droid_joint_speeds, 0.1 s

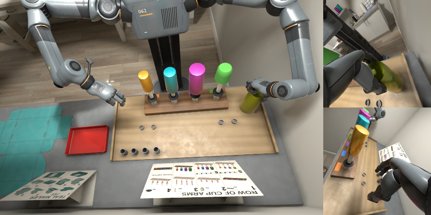R joints 51 111 -67 118 -45 43 121, 441 -257 275, 0 1 -100, 50 87 1, 68, tips 17 4 123, 27 89 125, 6 89 125, -13 41 67. L joints 68 79 -92 68 -61 99 17, 457 417 162, 2 -1 -100, 94 34 1, 66, tips 17 -5 124, 27 -88 125, 6 -87 125, -13 -40 66. Torso joints 698. Base. Camera 848 23 948, -44 -9 -89, 9 99 -14

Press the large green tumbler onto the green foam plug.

[0.00, 0.00, 0.00, 0.00, 0.00, 0.00, 0.00, 0.29, 0.000, 0.000, 0.000, 0.000, 0.000, 0.000, 0.000, 0.000, 0.000, 0.000, 0.000, 0.000, 0.00, 0.00, 0.00, 0.00, 0.00, 0.00, 0.00, 0.48, -0.001, -0.028, -0.009, 0.000, 0.026, -0.005, 0.000, 0.021, -0.006, 0.000, 0.000, -0.016, 0.000, 0.000, 0.000, 0.00]
